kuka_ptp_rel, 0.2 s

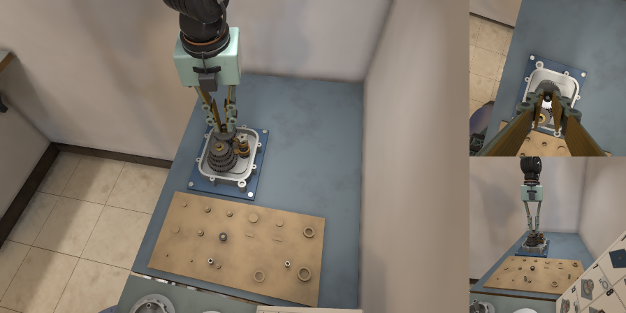R joints 27 37 113 0 30 -37, 661 -315 130, 0 0 -100, 17 -99 0, 19. Torso joints 155. Camera 213 -510 733, 50 20 -84, 23 -97 -10

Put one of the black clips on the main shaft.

PTP_REL {A1 -0.02, A2 0.15, A3 -0.02, A4 0.00, A5 -0.13, A6 0.02}
GRIP(14.1)
